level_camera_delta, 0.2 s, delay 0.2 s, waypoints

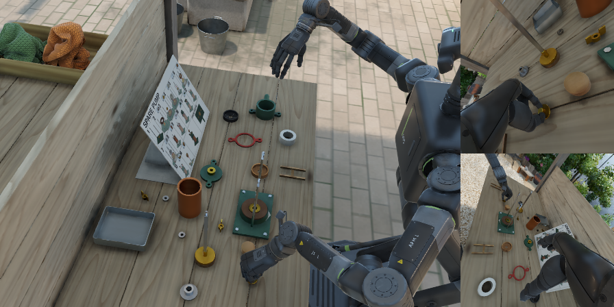R 262 897 1313, -6 100 -7, -66 -9 -75, 96, tips 15 -12 123, 21 106 124, 4 106 125, -13 107 122, -28 104 102. L 134 1210 686, 1 99 -10, 99 0 10, 2, tips 15 -33 124, 17 -56 126, 6 -44 64, -10 -41 58, -21 -40 52. Base. Camera 2000, 4 71 70, 100 -6 0

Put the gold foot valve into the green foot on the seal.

R500500501t500500500i500500500m500500500r500500500l500500500 L501474501500500500498t502485495i502516494m500499499r499499499l500500500 B501501500
